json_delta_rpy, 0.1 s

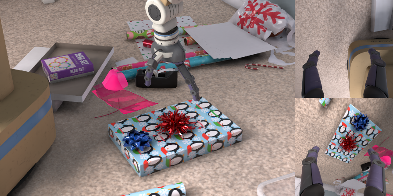R 244 -589 228, 13 -4 -99, 23 97 -1, 126, tips 0 -74 146, 0 74 147. L 292 279 284, 0 0 -100, 0 -100 0, 126, tips 0 75 146, 0 -74 147. Camera -736 -899 828, 80 31 -52, 35 -94 -2

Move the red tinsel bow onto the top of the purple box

{"right": {"position": {"x": 12.2, "y": 7.0, "z": -13.8}, "rotation": {"roll": -0.4, "pitch": -2.0, "yaw": -3.4}}}
